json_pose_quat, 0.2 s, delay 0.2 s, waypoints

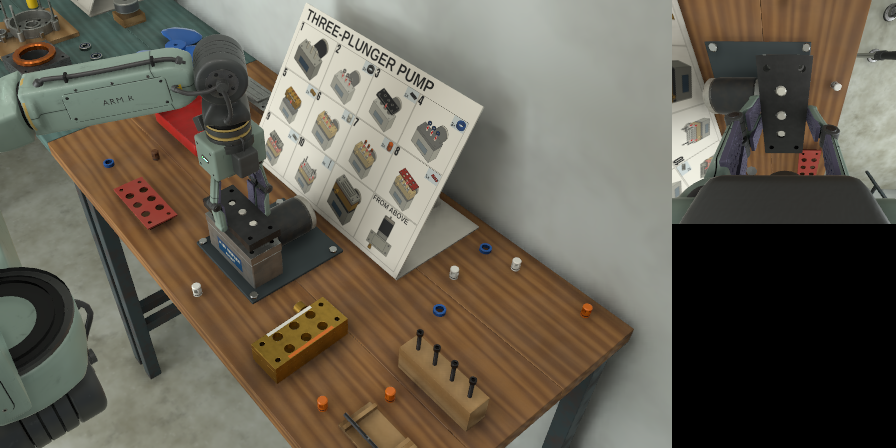R 577 241 111, 0 0 -100, -100 -7 0, 55. Base. Camera 258 -492 826, 41 60 -69, 82 -57 -1
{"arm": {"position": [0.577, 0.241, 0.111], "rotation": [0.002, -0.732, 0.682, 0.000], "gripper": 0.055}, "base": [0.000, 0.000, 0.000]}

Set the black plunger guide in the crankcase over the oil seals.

{"arm": {"position": [0.577, 0.241, 0.101], "rotation": [0.001, -0.731, 0.682, 0.002], "gripper": 0.046}}
